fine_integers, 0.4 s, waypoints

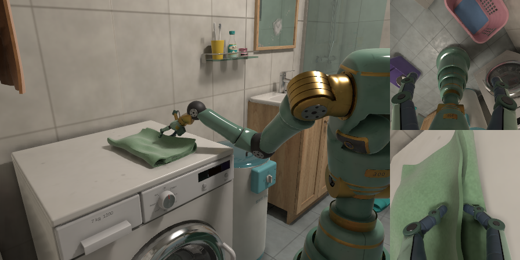R -233 -591 879, -21 -75 -62, -67 57 -46, 18, tips 0 -14 96, 0 14 97. L 358 -4 1022, 0 0 -100, 0 -100 0, 83, tips 0 50 96, 0 -49 97. Camera 711 -394 1204, -95 -8 -30, -7 100 -3
-23258,-59082,87874,7970,-23260,9734,1789,0,-1438,9619,0,1441,9658,35751,-350,102167,-31396,-7,32,8320,0,4966,9636,0,-4934,9671

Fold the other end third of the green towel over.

-23218,-59126,87819,7819,-23355,10102,412,0,-685,9602,0,671,9633,35735,-351,102176,-31406,-6,17,8320,0,4966,9636,0,-4934,9671
